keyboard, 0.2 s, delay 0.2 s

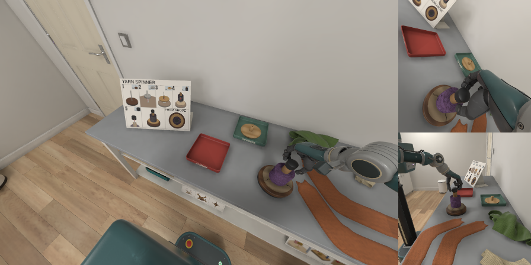R 354 457 246, 0 100 0, -20 0 98, 44, tips 15 17 124, 24 76 125, 6 77 125, -10 40 66, -21 40 59. Base. Camera 632, 0 75 67, 100 0 0

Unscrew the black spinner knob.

> e20
